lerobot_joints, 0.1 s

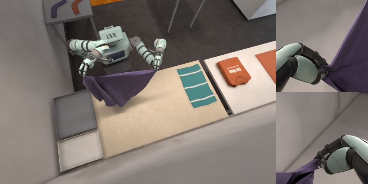R joints 169 50 -120 72 -162 116 -149, 493 -259 773, 54 -67 -50, 32 -39 86, 0, tips 10 43 101, 19 45 105, 2 44 104. L joints 88 31 17 101 80 -111 41, 539 183 622, 70 -42 -57, -49 30 -82, 0, tips 12 -39 101, 19 -48 105, 3 -47 105. Torso joints 230. Base. Camera 911 -134 1430, -30 16 -94, 39 92 3
{"right_j1.pos": 169.4, "right_j2.pos": 50.4, "right_j3.pos": -120.0, "right_j4.pos": 72.0, "right_j5.pos": -162.2, "right_j6.pos": 115.6, "right_j7.pos": -149.0, "right_grip.pos": 0, "right_thumb_x.pos": 9.8, "right_thumb_y.pos": 43.3, "right_thumb_z.pos": 100.5, "right_index_x.pos": 19.3, "right_index_y.pos": 44.8, "right_index_z.pos": 105.2, "right_middle_x.pos": 2.2, "right_middle_y.pos": 43.7, "right_middle_z.pos": 103.7, "left_j1.pos": 88.2, "left_j2.pos": 30.5, "left_j3.pos": 17.4, "left_j4.pos": 101.5, "left_j5.pos": 79.9, "left_j6.pos": -110.8, "left_j7.pos": 40.8, "left_grip.pos": 0, "left_thumb_x.pos": 12.1, "left_thumb_y.pos": -39.0, "left_thumb_z.pos": 101.3, "left_index_x.pos": 18.6, "left_index_y.pos": -47.6, "left_index_z.pos": 104.7, "left_middle_x.pos": 3.0, "left_middle_y.pos": -47.3, "left_middle_z.pos": 104.6, "t1.pos": 229.8, "forward.pos": 0.0, "left.pos": 0.0, "turn_left.pos": 0.0}

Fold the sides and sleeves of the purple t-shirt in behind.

{"right_j1.pos": 169.4, "right_j2.pos": 50.4, "right_j3.pos": -119.9, "right_j4.pos": 72.0, "right_j5.pos": -162.2, "right_j6.pos": 115.6, "right_j7.pos": -149.0, "right_grip.pos": 0, "right_thumb_x.pos": 16.9, "right_thumb_y.pos": 66.3, "right_thumb_z.pos": 85.5, "right_index_x.pos": 15.4, "right_index_y.pos": 23.6, "right_index_z.pos": 93.8, "right_middle_x.pos": 4.0, "right_middle_y.pos": 35.7, "right_middle_z.pos": 98.7, "left_j1.pos": 88.2, "left_j2.pos": 30.5, "left_j3.pos": 17.5, "left_j4.pos": 101.5, "left_j5.pos": 79.8, "left_j6.pos": -110.9, "left_j7.pos": 40.8, "left_grip.pos": 0, "left_thumb_x.pos": 17.1, "left_thumb_y.pos": -62.9, "left_thumb_z.pos": 87.0, "left_index_x.pos": 16.1, "left_index_y.pos": -26.3, "left_index_z.pos": 93.4, "left_middle_x.pos": 4.0, "left_middle_y.pos": -36.7, "left_middle_z.pos": 99.0, "t1.pos": 229.9, "forward.pos": 0.0, "left.pos": 0.0, "turn_left.pos": 0.0}
